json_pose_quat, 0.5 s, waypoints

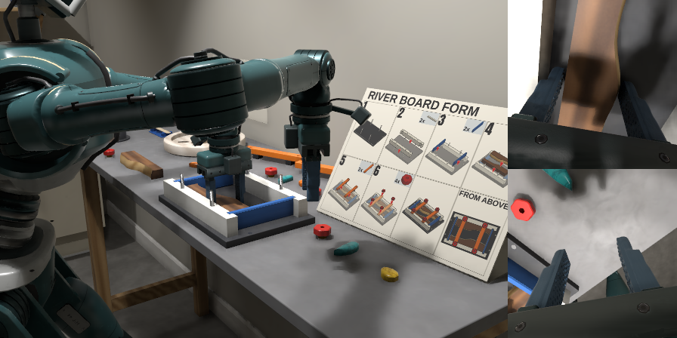R 492 -187 141, 0 0 -100, -16 -99 0, 50. L 377 59 36, 0 0 -100, 93 37 0, 58. Base. Camera 223 -1056 456, 18 94 -29, 98 -20 -2
{"right": {"position": [0.492, -0.187, 0.141], "rotation": [0.001, 0.997, -0.079, -0.001], "gripper": 0.050}, "left": {"position": [0.377, 0.059, 0.036], "rotation": [0.001, 0.562, 0.827, 0.001], "gripper": 0.058}, "base": [0.000, 0.000, 0.000]}

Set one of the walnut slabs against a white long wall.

{"left": {"position": [0.376, 0.060, 0.073], "gripper": 0.078}}
